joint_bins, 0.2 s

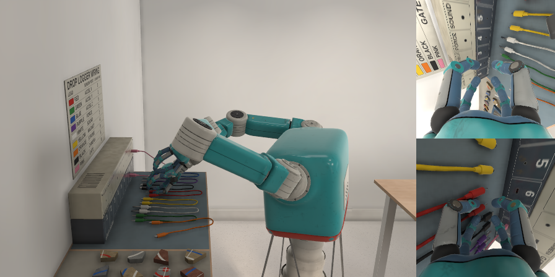R joints 105 13 -89 75 -130 51 -60, 583 154 23, 67 39 -63, 74 -38 55, 33, tips 0 -22 123, 23 0 124, 0 24 123, -23 0 123. L joints 122 71 -93 132 -110 96 -22, 477 276 161, 66 39 -64, -4 -84 -55, 33, tips 0 23 123, 23 0 123, 0 -23 123, -23 0 123. Torso joints 278. Base. Camera -148 1346 650, 37 -88 -29, -92 -39 2

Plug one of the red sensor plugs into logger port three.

129 129 129 130 128 129 128 70 128 128 128 128 128 128 128 128 128 128 128 128 128 128 128 128 128 128 128 66 128 128 128 128 128 128 128 128 128 128 128 128 128 128 128 128
